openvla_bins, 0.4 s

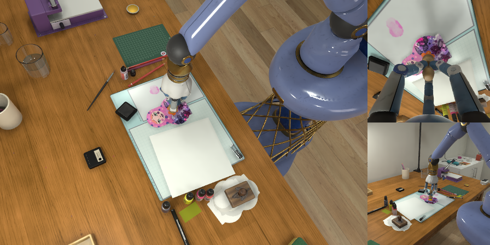R -31 -63 896, -10 45 89, 80 57 -20, 5, tips 0 -11 146, 8 5 146, -9 5 146. Camera 831, 10 -44 -89

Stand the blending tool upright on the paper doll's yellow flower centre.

128 128 133 128 128 128 0 128 128 128 129 128 128 127 128 128
